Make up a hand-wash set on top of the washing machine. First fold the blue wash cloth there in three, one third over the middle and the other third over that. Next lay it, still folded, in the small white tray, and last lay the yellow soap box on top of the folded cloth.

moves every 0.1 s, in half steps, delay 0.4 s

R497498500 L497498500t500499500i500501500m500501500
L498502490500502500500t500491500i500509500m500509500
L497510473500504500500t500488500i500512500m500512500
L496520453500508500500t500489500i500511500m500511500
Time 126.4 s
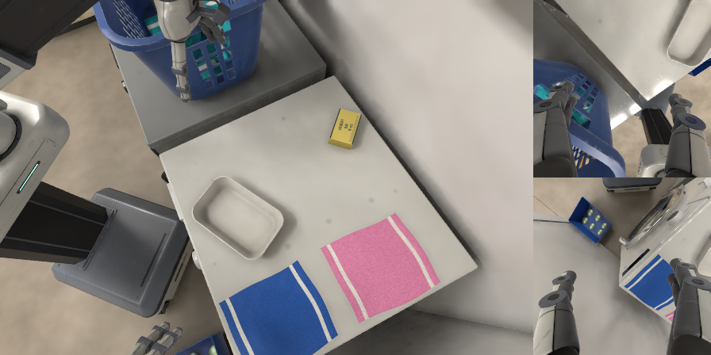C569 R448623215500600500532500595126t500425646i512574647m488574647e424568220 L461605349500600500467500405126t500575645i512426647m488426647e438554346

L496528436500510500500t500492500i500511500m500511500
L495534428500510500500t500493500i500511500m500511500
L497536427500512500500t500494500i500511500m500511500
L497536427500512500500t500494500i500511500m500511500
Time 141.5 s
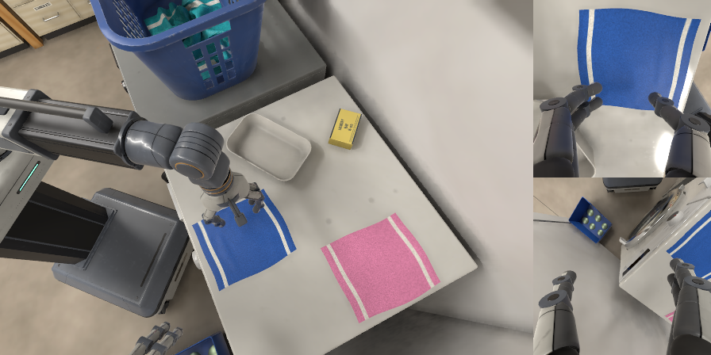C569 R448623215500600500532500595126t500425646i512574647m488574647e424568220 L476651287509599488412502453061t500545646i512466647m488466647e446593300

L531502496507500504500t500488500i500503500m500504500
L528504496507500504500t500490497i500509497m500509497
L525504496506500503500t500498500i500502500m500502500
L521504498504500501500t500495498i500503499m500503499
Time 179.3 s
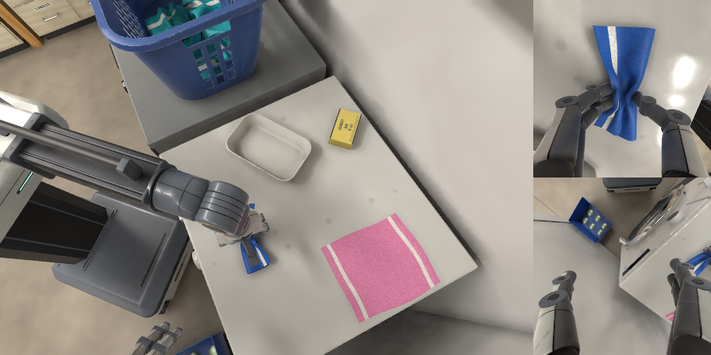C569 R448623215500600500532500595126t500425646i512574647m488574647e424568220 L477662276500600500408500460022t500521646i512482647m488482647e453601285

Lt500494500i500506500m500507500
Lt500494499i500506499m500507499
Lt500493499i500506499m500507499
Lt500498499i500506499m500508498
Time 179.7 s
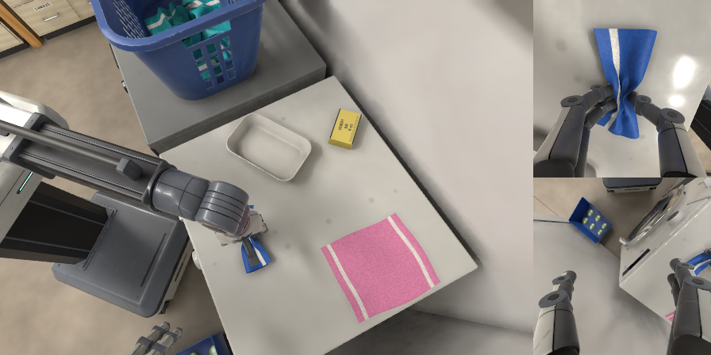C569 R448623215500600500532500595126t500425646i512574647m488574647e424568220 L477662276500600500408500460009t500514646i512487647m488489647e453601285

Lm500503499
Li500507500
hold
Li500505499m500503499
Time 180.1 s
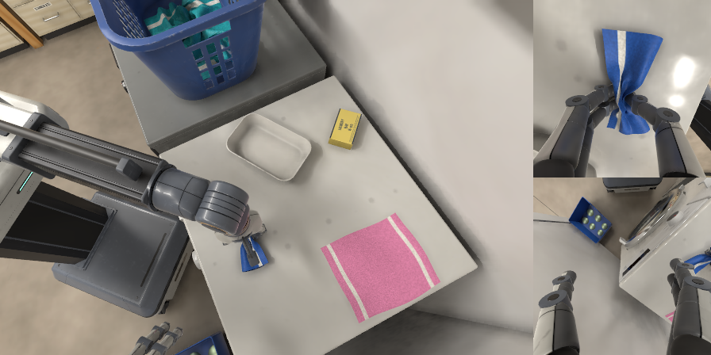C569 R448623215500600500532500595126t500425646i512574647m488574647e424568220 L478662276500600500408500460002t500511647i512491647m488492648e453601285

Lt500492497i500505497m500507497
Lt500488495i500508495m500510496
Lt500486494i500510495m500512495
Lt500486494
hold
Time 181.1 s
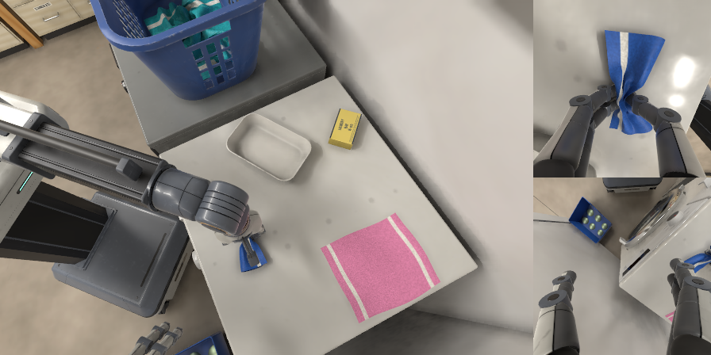C569 R448623215500600500532500595126t500425646i512574647m488574647e424568220 L477662276500600500408500460000t500512646i512494647m488494647e453601285

L508418542500488500500
L513436569500476500500
L517460588500470500500
L520478597500468500500
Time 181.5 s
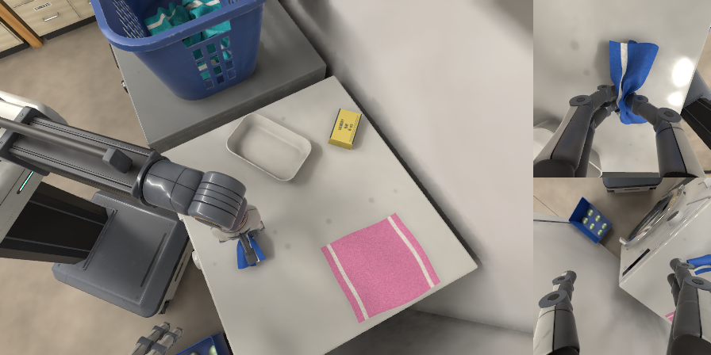C569 R448623215500600500532500595126t500425646i512574647m488574647e424568220 L478652277500600500408500460000t500511646i512494647m488494647e453594285

L522494598500468500500
L522500598501470499500
L520504600501470499500
L520506600500468500500
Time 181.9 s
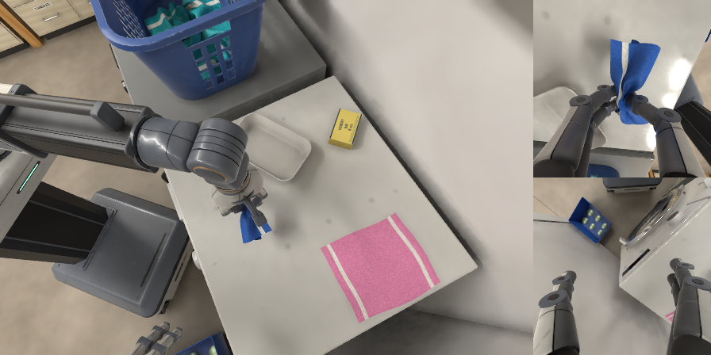C569 R448623215500600500532500595126t500425646i512574647m488574647e424568220 L481640291500600500416500446000t500511646i512494647m488494647e455583295

L520506600500468500500
L520506594500470500500
L515504576501476499500
L510502555501484499500
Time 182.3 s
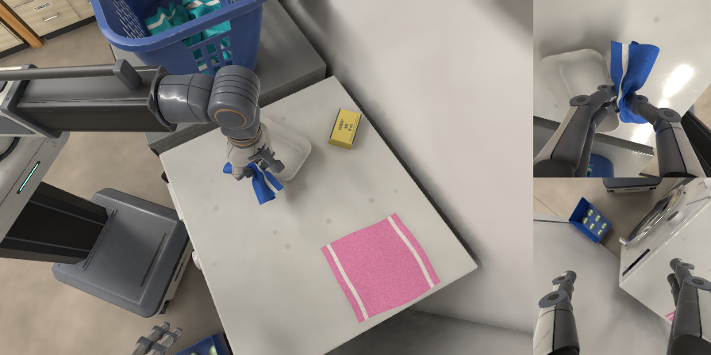C569 R448623215500600500532500595126t500425646i512574647m488574647e424568220 L485641312500600500430500429000t500511646i512494647m488494647e459583312

L503500527501492499500
L499498510
hold
L499496499501500501500
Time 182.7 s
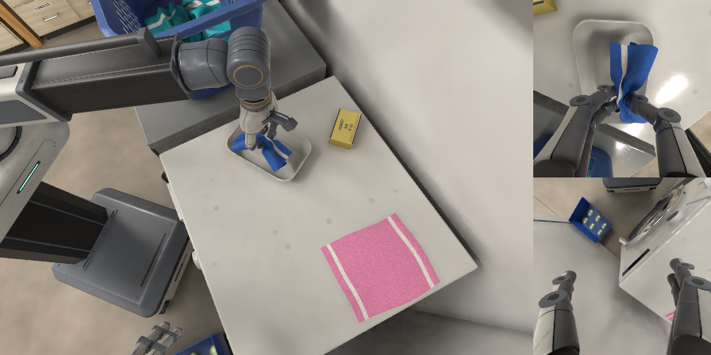C569 R448623215500600500532500595126t500425646i512574647m488574647e424568220 L489643329500600500445500417000t500511646i512495647m488494647e463585328

hold
hold
hold
hold
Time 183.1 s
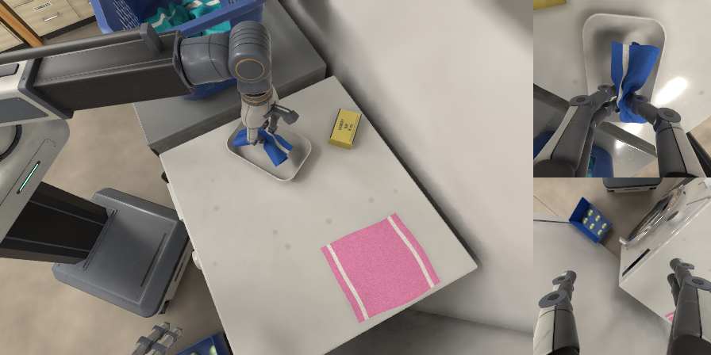C569 R448623215500600500532500595126t500425646i512574647m488574647e424568220 L489643331501600500447500415000t500511646i512495647m488494647e463585331

hold
L499506501
L500514503
L502526504
L500534503
L499538501
L497538500
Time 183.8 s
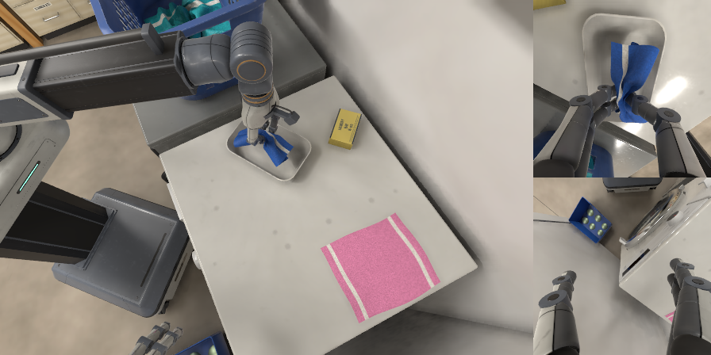C569 R448623215500600500532500595126t500425646i512574647m488574647e424568220 L489643331500600501447501415000t500511646i512495647m488494647e464585331

L497538500
L499536499
L499528499
L497520500
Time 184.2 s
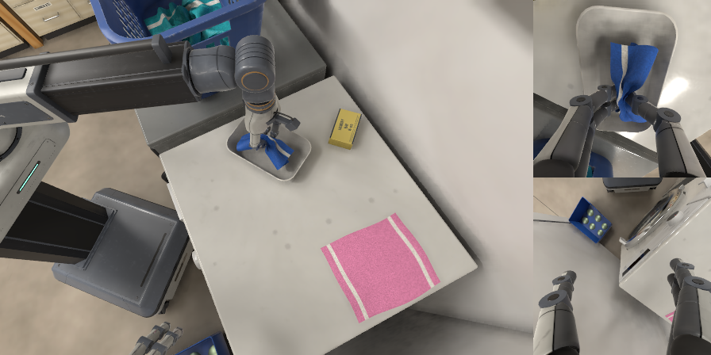C569 R448623215500600500532500595126t500425646i512574647m488574647e424568220 L490650332500600501447500415000t500511646i512495647m488494647e464591331

L497508500
hold
hold
hold
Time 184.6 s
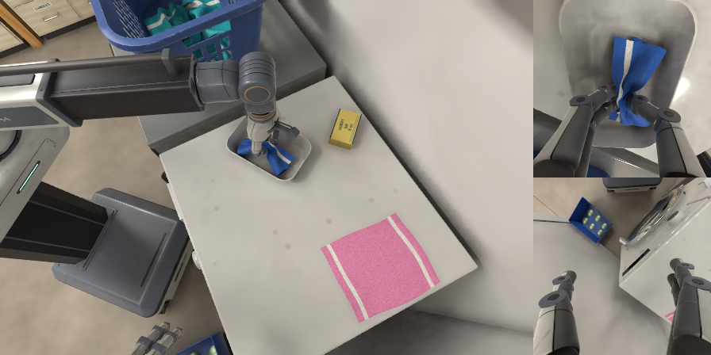C569 R448623215500600500532500595126t500425646i512574647m488574647e424568220 L490658332500600501447500415000t500511646i512495647m488494647e464598331

Lt500488495i500509496
Lt500496497i500500498m500501498
Lt500513500i500483500m500483500
Lt500524500i500476500m500477500
Lt500526500i500473500m500473500
Lt500516499m500481499
hold
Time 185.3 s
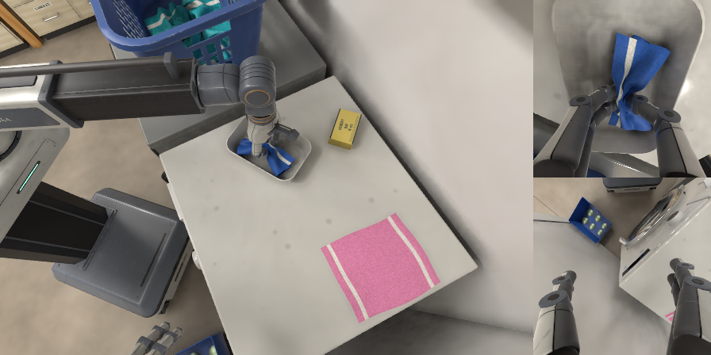C569 R448623215500600500532500595126t500425646i512574647m488574647e424568220 L490660332500600501447501415000t500511646i512494647m488494647e464599331

Lt500501500
Lm500499500
hold
hold
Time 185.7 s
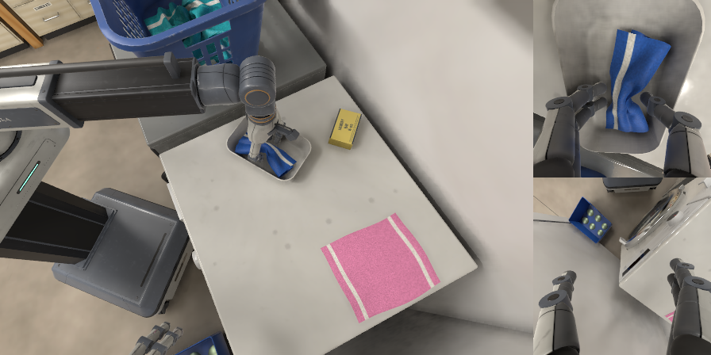C569 R448623215500600500532500595126t500425646i512574647m488574647e424568220 L490660332500600501447501415051t500536646i512468647m488468647e464599331

L502492491t500505500i500495500m500495500
L505488483
L503490476
L496494475
L489496468
L484496461i500499500
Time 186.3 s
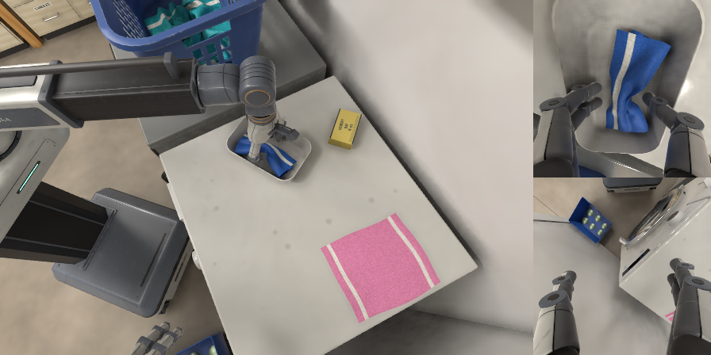C569 R448623215500600500532500595126t500425646i512574647m488574647e424568220 L490659331500600501447500415057t500538646i512464647m488463647e465599331

L478496447
L473496438
L468496428
L467496424
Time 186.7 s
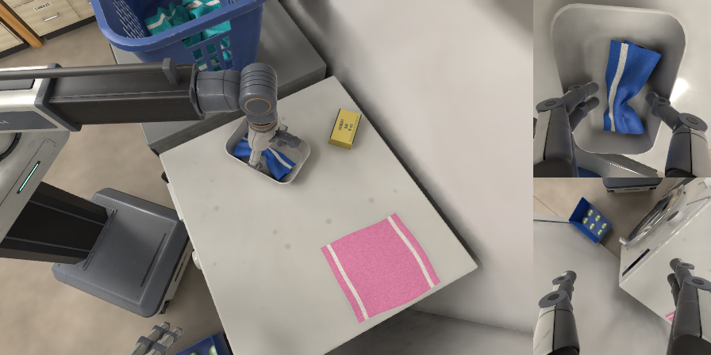C569 R448623215500600500532500595126t500425646i512574647m488574647e424568220 L490659326500600501447501415065t500541645i512460647m488459646e465598326

L465496422
L468498422
L468498425
L470498426
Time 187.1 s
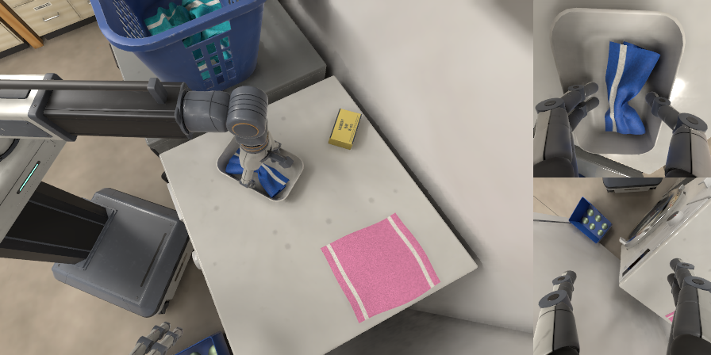C569 R448623215500600500532500595126t500425646i512574647m488574647e424568220 L486658314500600501447501415065t500542645i512459646m488459646e460598316

L471496433
L475496442
L479496454
L483498465
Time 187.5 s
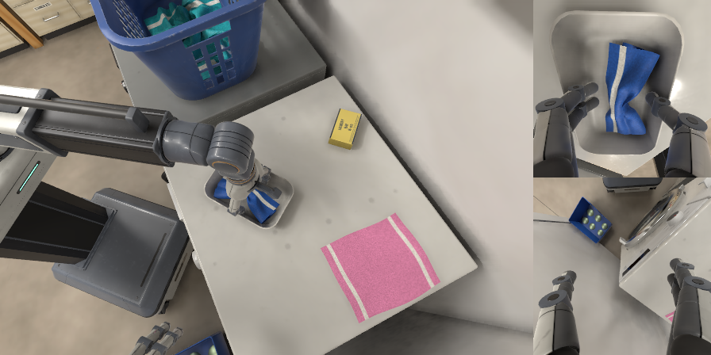C569 R448623215500600500532500595126t500425646i512574647m488574647e424568220 L479658298500600501447501415065t500542645i512459646m488459646e454598302

L491498481
hold
hold
hold
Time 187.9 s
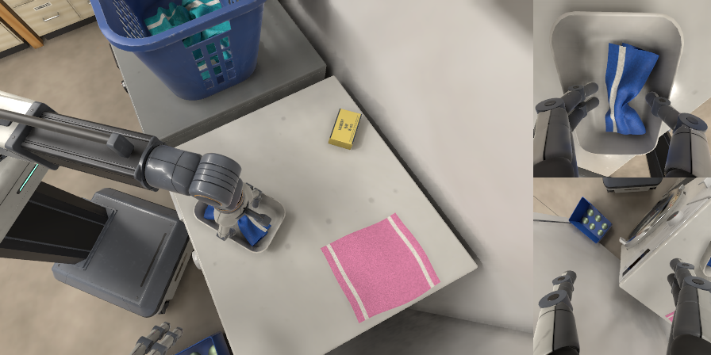C569 R448623215500600500532500595126t500425646i512574647m488574647e424568220 L475658285500600501447501415065t500542645i512459646m488459646e450598292

hold
L499480504t500503500i500497500m500497500
L500466506499502499500
L499456504499512499500
L497456500500530500500
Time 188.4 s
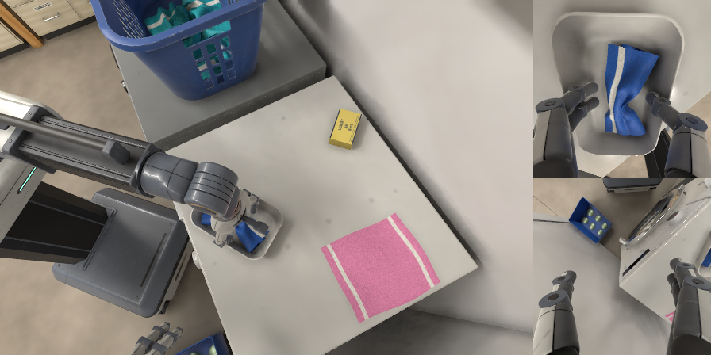C569 R448623215500600500532500595126t500425646i512574647m488574647e424568220 L474659283500600501447500415066t500542645i512459646m488459646e449598290

L493464499500562500500t500501500
L488478495500590500500
L484490496500608500500
L483496495500614500500
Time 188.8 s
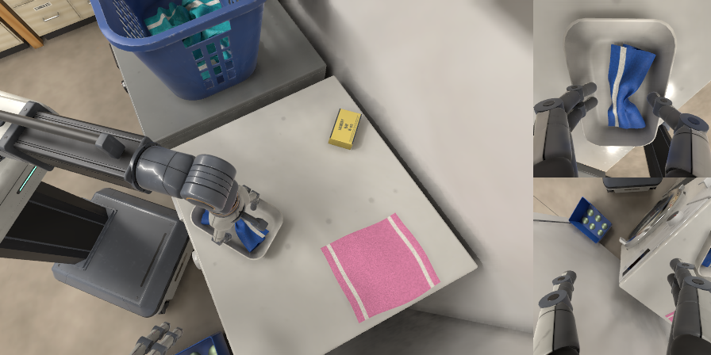C569 R448623215500600500532500595126t500425646i512574647m488574647e424568220 L474653283500600500444500417070t500544645i512457647m488457646e449594291

L483502495500616500500
L484508494500610500500
L485516492500592500500
L488522492500570500500
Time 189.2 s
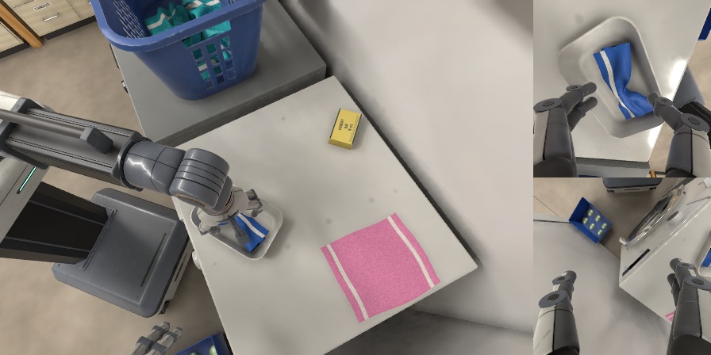C569 R448623215500600500532500595126t500425646i512574647m488574647e424568220 L472649283501600500409500460071t500545645i512457646m488457646e448590291

L491530495500540500500
L496534499
L497522500500502500500
hold
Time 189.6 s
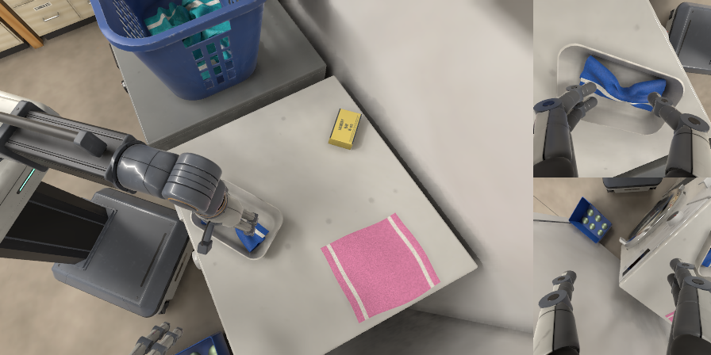C569 R448623215500600500532500595126t500425646i512574647m488574647e424568220 L469651281501600500406501533071t500545645i512457646m488457646e445592290

L499498501
hold
hold
hold
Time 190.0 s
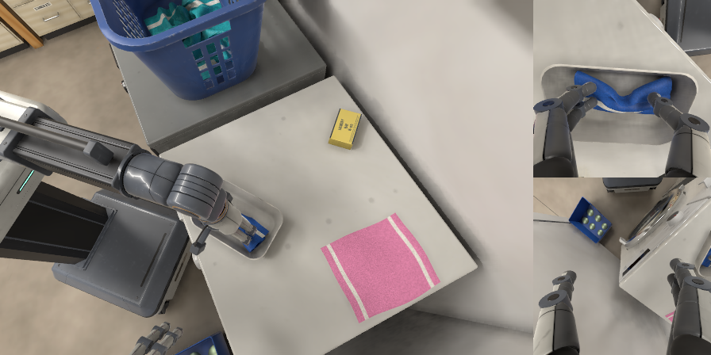C569 R448623215500600500532500595126t500425646i512574647m488574647e424568220 L469657281500600500413500549071t500545645i512457646m488457646e444597289

hold
L497500500
L497502500
L497506500
L499508501
L499508501
L499506501
L497506500
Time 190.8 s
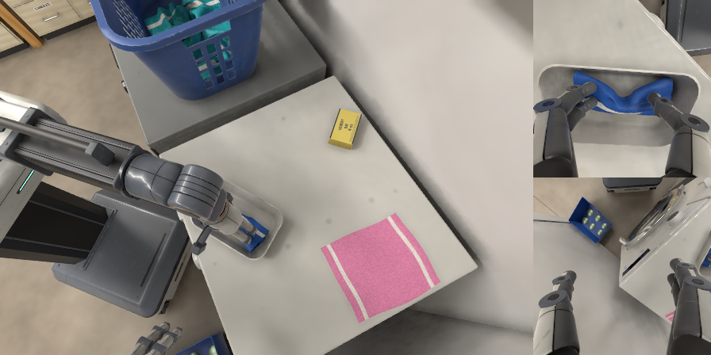C569 R448623215500600500532500595126t500425646i512574647m488574647e424568220 L469658281500600500413501549071t500545645i512457646m488457646e444597289

L499508499
L499506499
L499498501
Lm500499500
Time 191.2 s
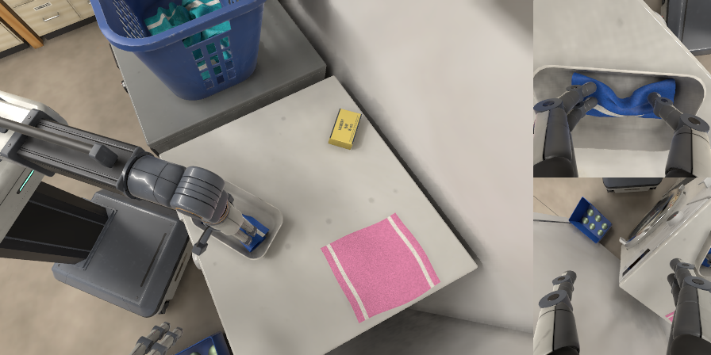C569 R448623215500600500532500595126t500425646i512574647m488574647e424568220 L469660281500600500413500549071t500545645i512457646m488457646e444599289

Li500499500
L497498500
hold
hold
Lm500499500
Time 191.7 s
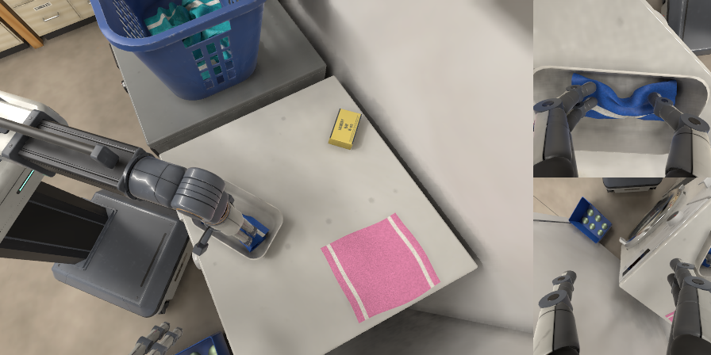C569 R448623215500600500532500595126t500425646i512574647m488574647e424568220 L469661281500600499413501549072t500545645i512456646m488456646e444600289

Lt500510500i500489500m500491500
L499498501t500515500i500484500m500488500
Lt500516499i500484500
Lt500511499i500489499
L499500501t500507499i500493499
Lt500503499i500497499
Lt500501499i500499500
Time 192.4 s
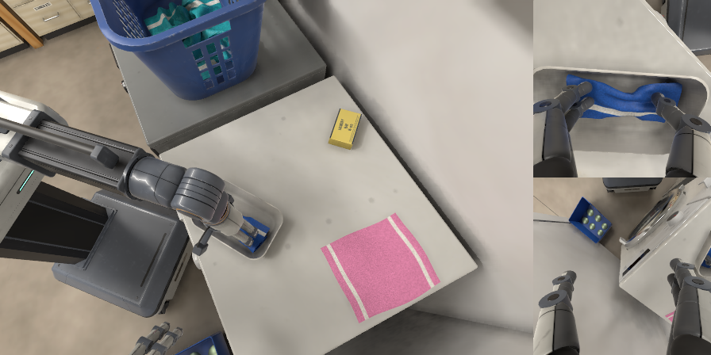C569 R448623215500600500532500595126t500425646i512574647m488574647e424568220 L469661281500600500413501549087t500553646i512448647m488450647e444600289

Lt500500499i500501500
L499500501t500493501i500503501m500503500
Lt500488502i500507502m500507501
L500498503t500484502i500511502m500510501
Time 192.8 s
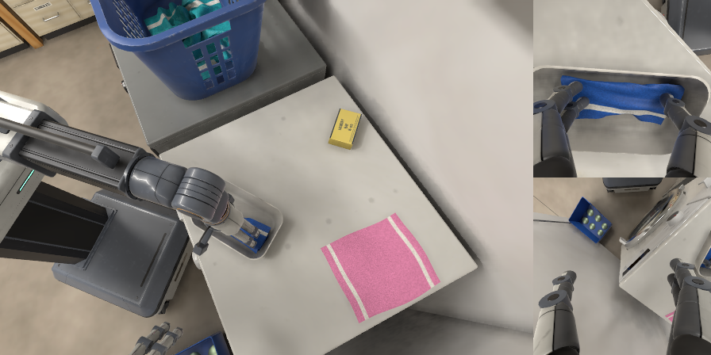C569 R448623215500600500532500595126t500425646i512574647m488574647e424568220 L469661281500600500413501549104t500562645i512438646m488445646e444600290

hold
L500500503
Lt500497500i500504500
Lt500499500i500502500
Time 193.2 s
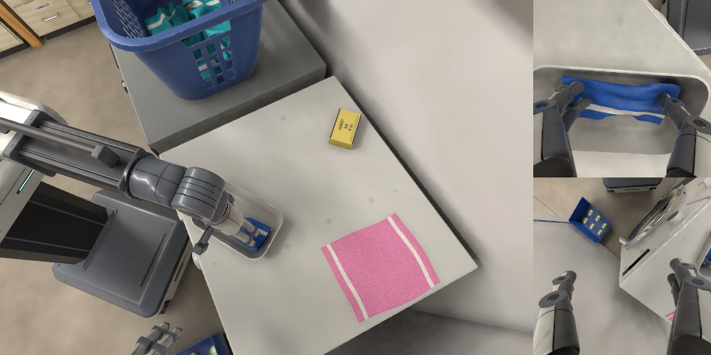C569 R448623215500600500532500595126t500425646i512574647m488574647e424568220 L469661281500600500413501549094t500556645i512441647m488448647e444600290

Li500502499m500500499
hold
L499500501m500501499
Lm500501500
Li500501500
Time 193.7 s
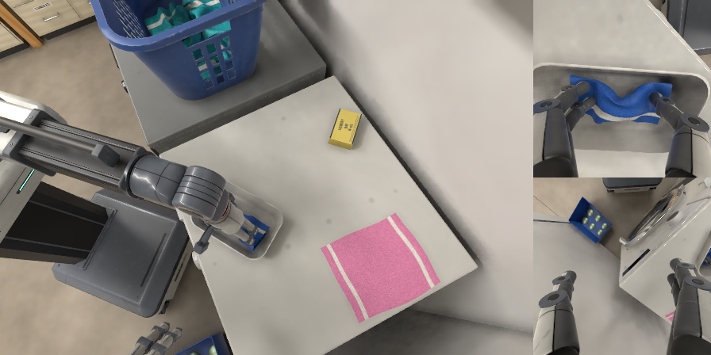C569 R448623215500600500532500595126t500425646i512574647m488574647e424568220 L469661281500600499413501549079t500547646i512448647m488454647e444600290

L499498501
Lt500501499m500499500
Lt500506500i500497500m500494500
Lt500511500i500494500m500489500
L497496500t500511500i500493500m500488500
Lt500509499i500494500
Lt500506499
L500496500t500502500i500499500
Lt500499500
